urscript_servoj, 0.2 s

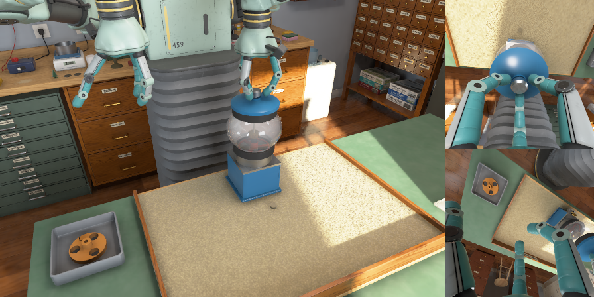R joints 112 41 -91 95 -117 126 99, 497 -223 1136, 0 0 -100, -6 100 0, 83, tips 0 -102 136, 20 12 146, -20 11 146. L joints 114 22 -101 103 -100 100 -5, 457 60 1084, 0 0 -100, 62 -78 0, 35, tips 0 26 146, 22 -13 146, -22 -12 146. Torso joints 380. Base. Camera 1120 -246 1393, -80 26 -55, 33 94 -3
servoj([1.9462, 0.7100, -1.5904, 1.6649, -2.0392, 2.1947, 1.7208]) # right
rq_move(106) # right
set_thumb([0.000, -0.102, 0.136]) # right
set_index([0.020, 0.012, 0.146]) # right
set_middle([-0.020, 0.011, 0.146]) # right
servoj([1.9929, 0.3848, -1.7673, 1.7914, -1.7405, 1.7528, -0.0903]) # left
rq_move(193) # left
set_thumb([0.000, 0.026, 0.146]) # left
set_index([0.022, -0.013, 0.146]) # left
set_middle([-0.022, -0.012, 0.146]) # left
set_torso([0.380])
set_base([0.000, 0.000, 0.0000])

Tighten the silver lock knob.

set_index([0.020, 0.011, 0.146]) # right
servoj([1.9718, 0.3865, -1.7390, 1.7890, -1.7715, 1.7856, 0.4917]) # left
set_thumb([0.000, 0.025, 0.146]) # left
set_base([0.000, 0.000, -0.0004])
